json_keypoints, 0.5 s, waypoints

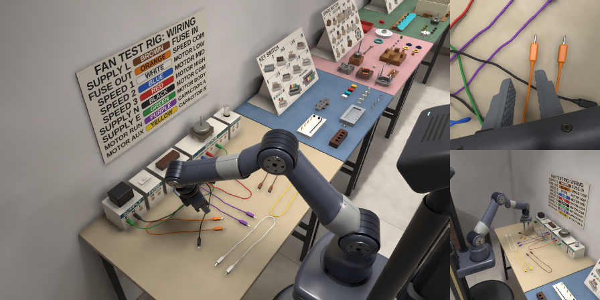R 543 132 883, -15 -34 -93, -91 41 0, 26. Base. Camera -7 726 1906, 45 -58 -68, -79 -61 0
{"arm": {"points": [561.0, 172.2, 994.7, 563.8, 122.4, 883.2, 522.1, 141.3, 883.1]}, "base": [0.0, 0.0, 0.000]}

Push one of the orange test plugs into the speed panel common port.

{"arm": {"points": [547.8, 139.2, 965.2, 530.8, 91.7, 853.9, 499.5, 125.1, 853.9]}, "base": [0.0, -0.2, 0.000]}
